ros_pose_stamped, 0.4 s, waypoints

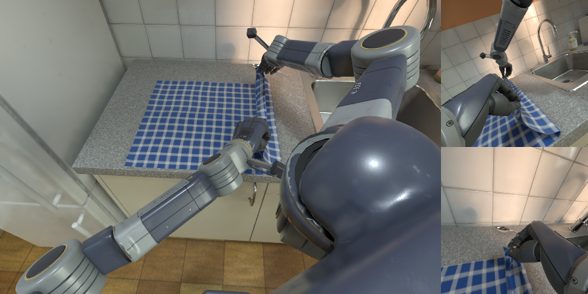R 568 -696 98, 47 -4 -88, 23 -96 17, 0, tips 16 41 125, 22 54 127, 2 47 126, -12 47 122, -28 49 109. L 311 -418 107, 3 -60 -80, -49 69 -54, 0, tips 15 -40 125, 21 -52 126, 5 -52 126, -12 -47 122, -27 -49 109. Camera 89 -53 575, 47 -42 -77, -67 -75 0
right_pose: {position: {x: 0.5684, y: -0.6956, z: 0.0976}, orientation: {x: 0.960, y: 0.133, z: 0.240, w: 0.053}}
right_gripper: {position: 0.0000}
right_thumb: {thumb_x: 0.0161, thumb_y: 0.0410, thumb_z: 0.1250}
right_index: {index_x: 0.0217, index_y: 0.0538, index_z: 0.1267}
right_middle: {middle_x: 0.0021, middle_y: 0.0472, middle_z: 0.1259}
right_ring: {ring_x: -0.0122, ring_y: 0.0470, ring_z: 0.1218}
right_little: {little_x: -0.0278, little_y: 0.0487, little_z: 0.1091}
left_pose: {position: {x: 0.3111, y: -0.4184, z: 0.1070}, orientation: {x: 0.245, y: -0.915, z: 0.312, w: 0.070}}
left_gripper: {position: 0.0000}
left_thumb: {thumb_x: 0.0146, thumb_y: -0.0405, thumb_z: 0.1251}
left_index: {index_x: 0.0213, index_y: -0.0524, index_z: 0.1263}
left_middle: {middle_x: 0.0048, middle_y: -0.0521, middle_z: 0.1262}
left_ring: {ring_x: -0.0124, ring_y: -0.0469, ring_z: 0.1220}
left_little: {little_x: -0.0271, little_y: -0.0485, little_z: 0.1093}

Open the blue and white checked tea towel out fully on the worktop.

right_pose: {position: {x: 0.6318, y: -0.6441, z: 0.0872}, orientation: {x: 0.933, y: -0.036, z: 0.358, w: -0.023}}
right_thumb: {thumb_x: 0.0198, thumb_y: 0.0782, thumb_z: 0.1045}
right_index: {index_x: 0.0187, index_y: 0.0300, index_z: 0.1161}
right_middle: {middle_x: 0.0055, middle_y: 0.0368, middle_z: 0.1198}
right_ring: {ring_x: -0.0122, ring_y: 0.0474, ring_z: 0.1218}
right_little: {little_x: -0.0277, little_y: 0.0494, little_z: 0.1091}
left_pose: {position: {x: 0.3865, y: -0.3531, z: 0.0931}, orientation: {x: 0.399, y: -0.837, z: 0.291, w: 0.236}}
left_thumb: {thumb_x: 0.0197, thumb_y: -0.0780, thumb_z: 0.1056}
left_index: {index_x: 0.0189, index_y: -0.0310, index_z: 0.1162}
left_middle: {middle_x: 0.0050, middle_y: -0.0396, middle_z: 0.1195}
left_ring: {ring_x: -0.0124, ring_y: -0.0477, ring_z: 0.1219}
left_little: {little_x: -0.0270, little_y: -0.0485, little_z: 0.1094}
